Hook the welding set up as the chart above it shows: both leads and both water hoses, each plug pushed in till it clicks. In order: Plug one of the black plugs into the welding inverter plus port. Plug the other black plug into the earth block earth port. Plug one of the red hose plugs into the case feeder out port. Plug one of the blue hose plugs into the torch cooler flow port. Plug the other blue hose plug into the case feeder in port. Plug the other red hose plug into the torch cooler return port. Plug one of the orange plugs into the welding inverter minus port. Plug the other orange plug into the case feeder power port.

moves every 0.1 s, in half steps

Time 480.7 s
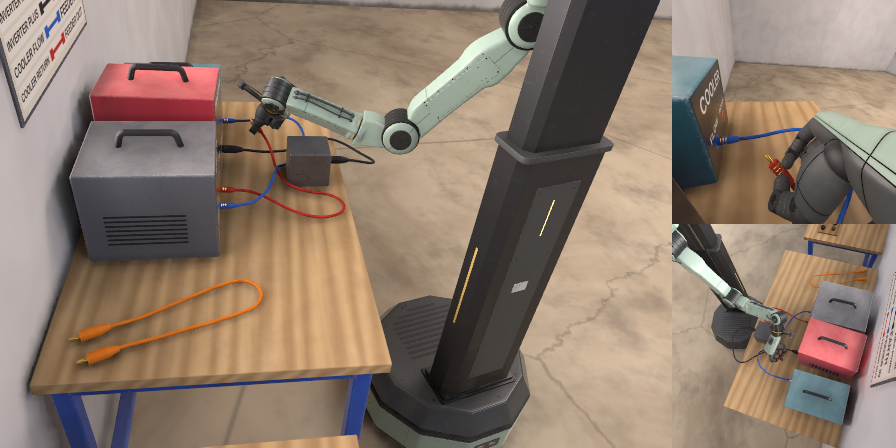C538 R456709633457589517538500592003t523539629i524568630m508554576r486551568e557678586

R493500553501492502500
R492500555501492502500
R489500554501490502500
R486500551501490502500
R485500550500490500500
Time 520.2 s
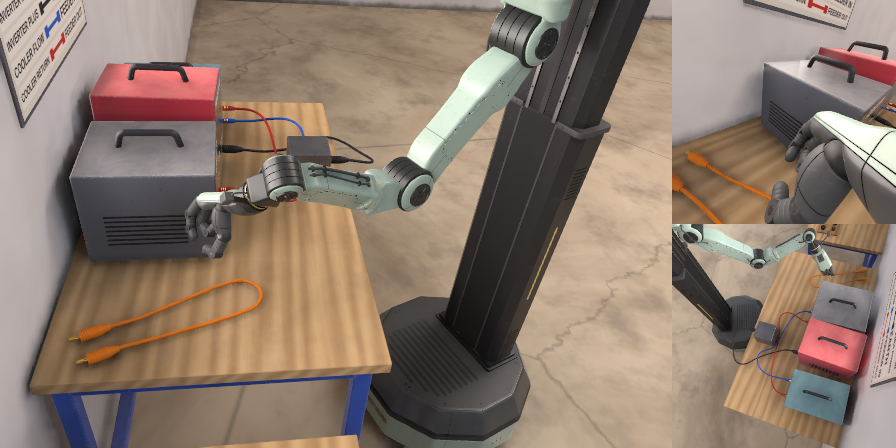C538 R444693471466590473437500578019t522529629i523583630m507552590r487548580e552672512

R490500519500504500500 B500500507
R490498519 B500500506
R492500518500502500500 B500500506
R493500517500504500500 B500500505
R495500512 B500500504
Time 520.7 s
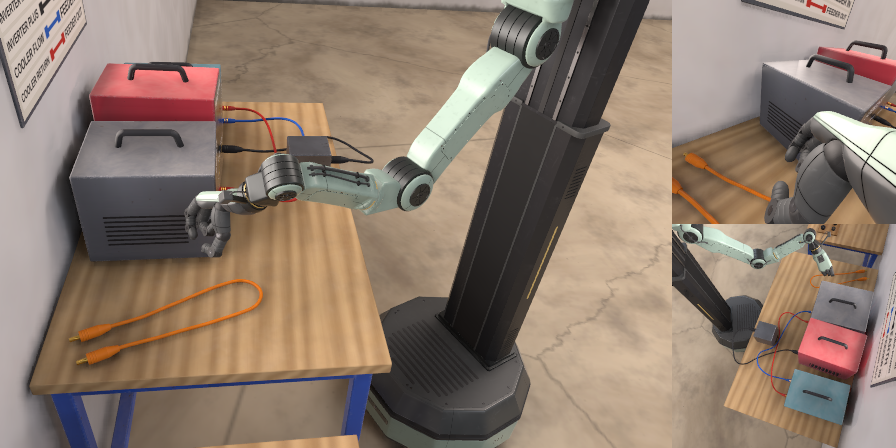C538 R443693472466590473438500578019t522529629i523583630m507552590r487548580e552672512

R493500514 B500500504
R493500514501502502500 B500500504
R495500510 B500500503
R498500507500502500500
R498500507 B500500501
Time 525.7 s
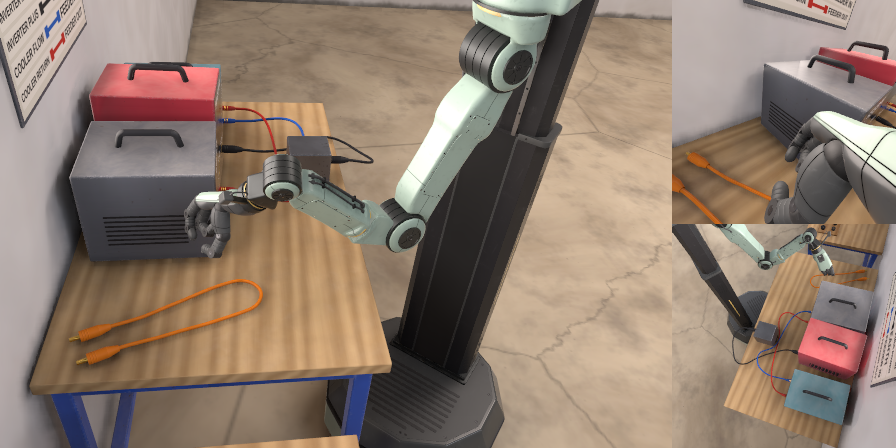C538 R443693471466590472437500578019t522529629i523583630m507552590r487548580e549690498

R465504480502502499500
R446506468503504497500
R432508458503506497500
R427508455502506499500
R425508456502506499500
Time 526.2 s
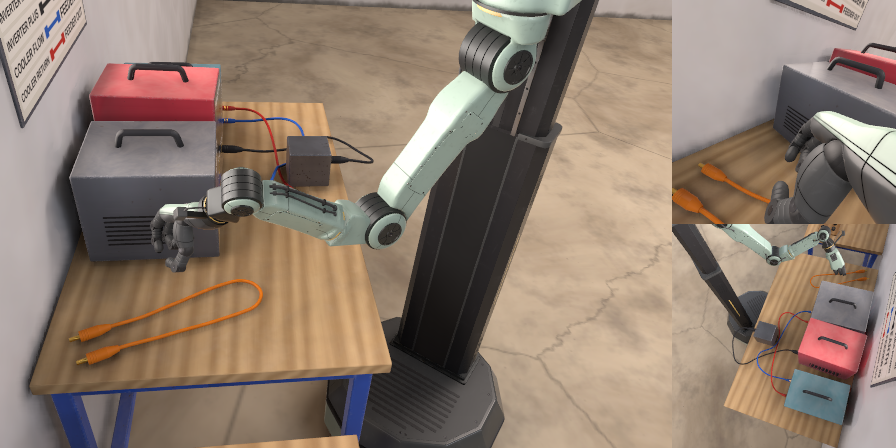C538 R426695461467591476440500580019t522529629i523583630m507552590r487548580e536682490

R424508457503506497500
R424506460502504499500
R429506461502504499500t500501500i500499500
R436506463502504499500
R443506465500504500500
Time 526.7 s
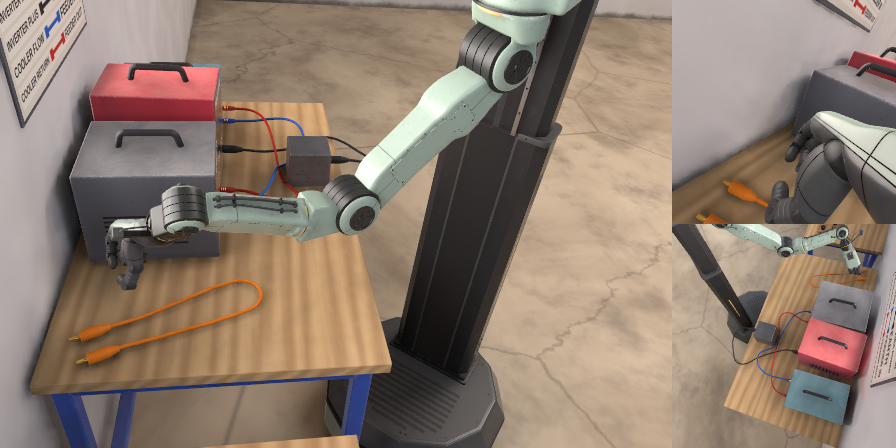C538 R406697450469593479444500583018t522530629i523582630m507552590r487548580e519666480

R450506469500504500500
R455504473502504499500
R461502476
R467502481500502500500
R482500489
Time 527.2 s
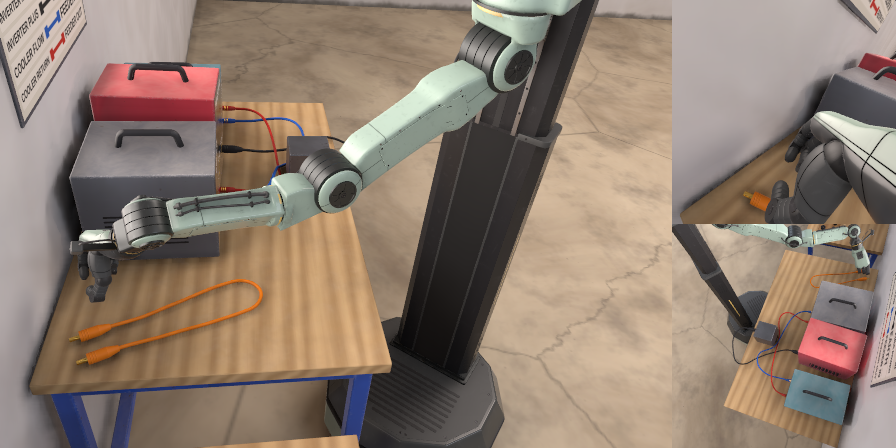C538 R395699444470593481447500585018t522530629i523582630m507552590r487548580e508647473

R495498497
R500500500
hold
hold
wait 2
R500500497
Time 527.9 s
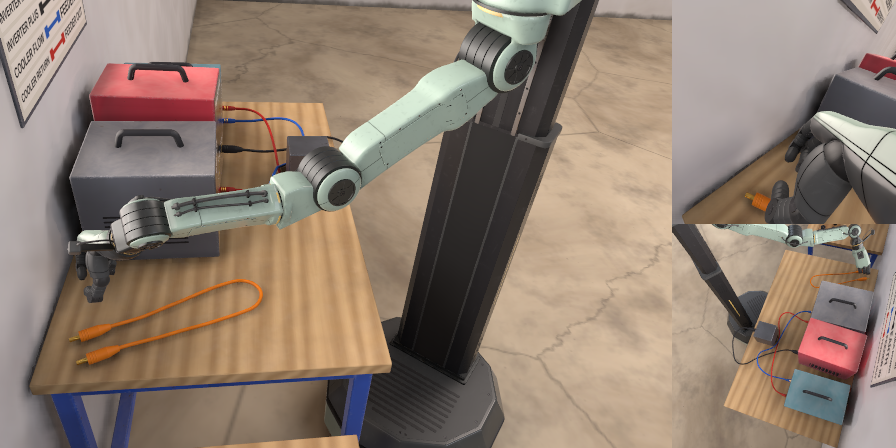C538 R395699444469593481447500585018t522530629i523582630m507552590r487548580e507646473

hold
hold
hold
R500502500
R501512502e500514500
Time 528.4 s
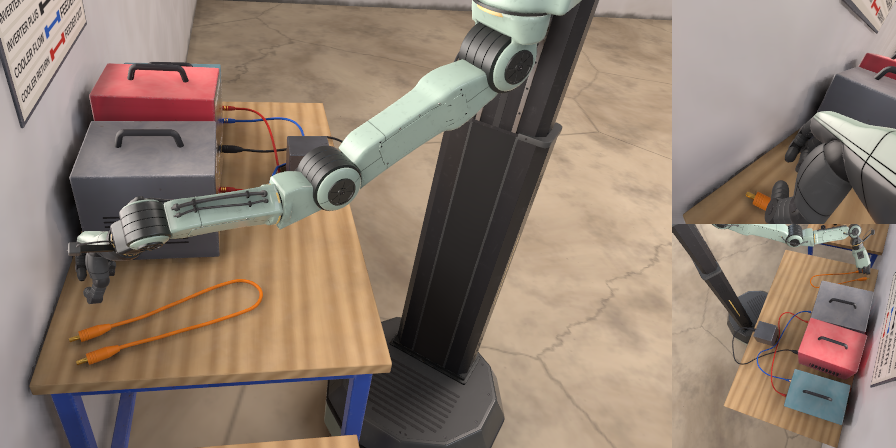C538 R395699443469593481447500585018t522530629i523582630m507552590r487548580e507646472

R500526500e500530500
R500542500e500540500
R500550500e500540500
R500548500e500538500
R500540500e500538500
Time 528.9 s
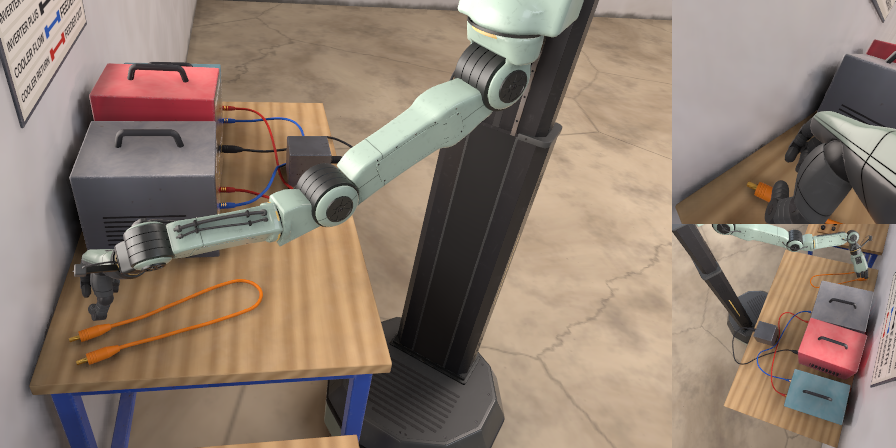C538 R395711443469593481447500585018t522530629i523582630m507552590r487548580e507655472

R500538500e500540500
R502540499e500542500
R502540499e500542500
R500538500e500540500
R501532502e500540500
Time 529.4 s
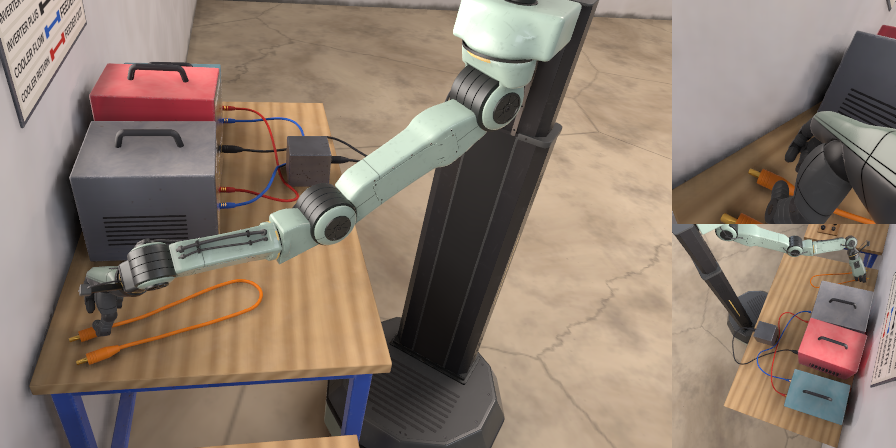C538 R395722443469593481447500585018t522530629i523582630m507552590r487548580e507667472

R500518500e500532500
R500504500
hold
hold
hold
hold
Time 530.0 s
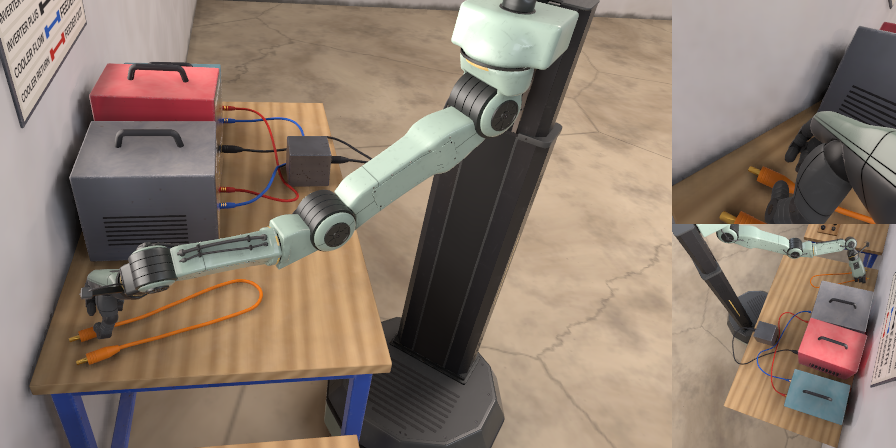C538 R395724443469593481447500585018t522530629i523582630m507552590r487548580e507671472

R500504500
R499508498
R499510498499500498500
R499510498
R497512500499502498500
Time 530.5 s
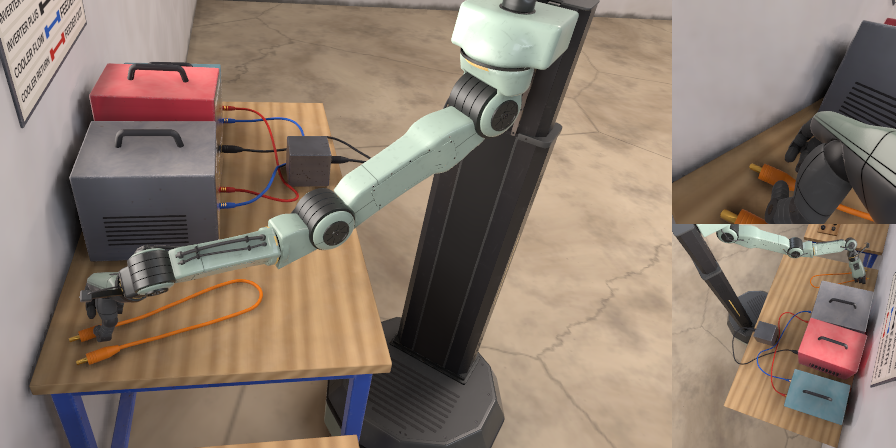C538 R394726443470593480447501585018t522530629i523582630m507552590r487548580e506670472

R497510500
R500510500
R500512500
R500512500
R500510500
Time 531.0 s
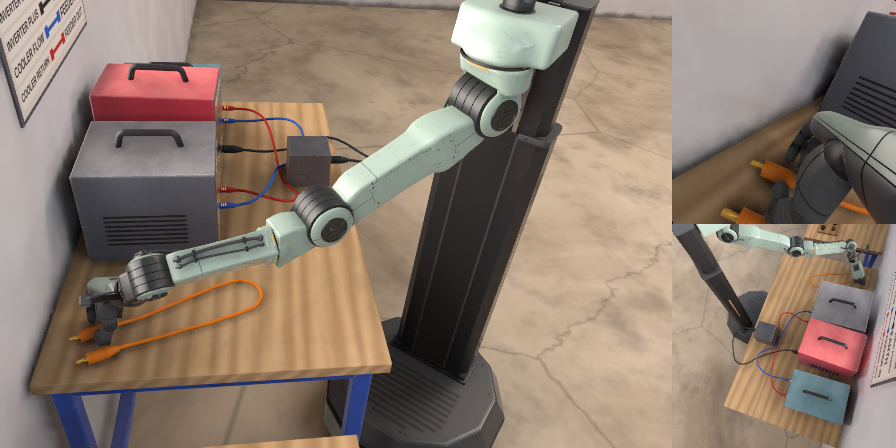C538 R394729443470593480447501585018t522530629i523582630m507552590r487548580e505668472

R500510500
R500500500
hold
hold
hold
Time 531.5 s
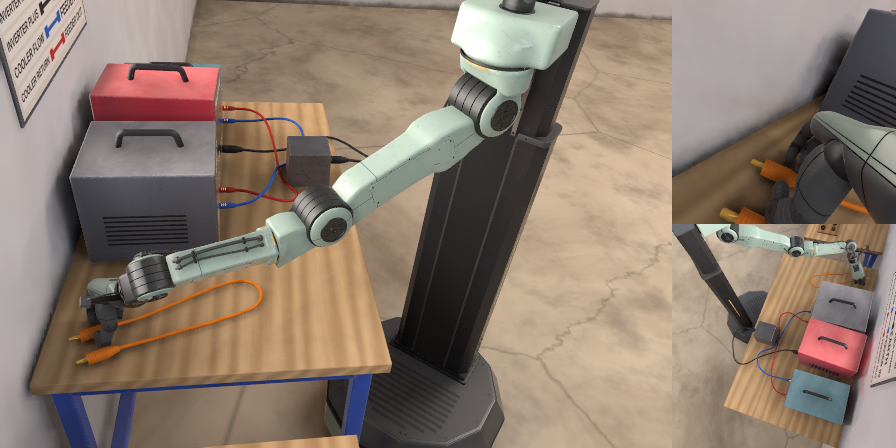C538 R394729443471593480447502585018t522531628i523582630m507552590r487548580e505667472

hold
hold
hold
Rt500501500
R500500503497500500500t500503499i500496499m500500498r500500499
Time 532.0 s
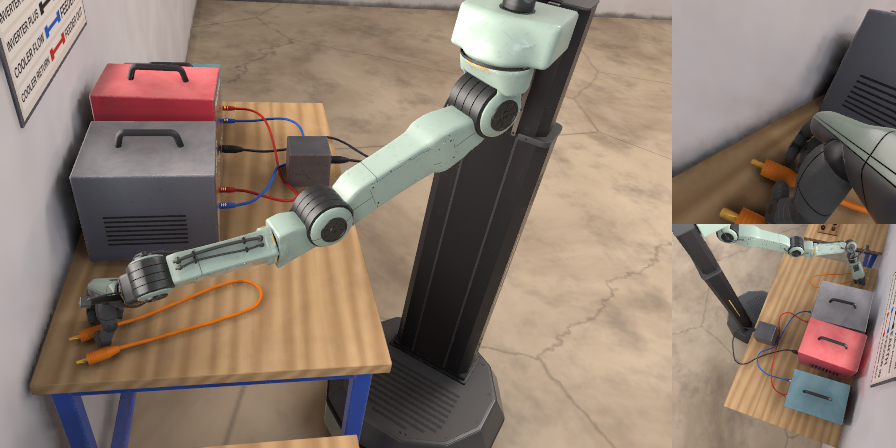C538 R394729443470593480447501585017t522531629i523582630m507552590r487548580e505667472

R498500504t500508498i501492497m501499496r500500497
R497502505499500498500t501512496i502488495r500500496
R500504503t500499501i500501501m500500502r500500501
R501506502m500500503r500500503
Ri499506503m500501502
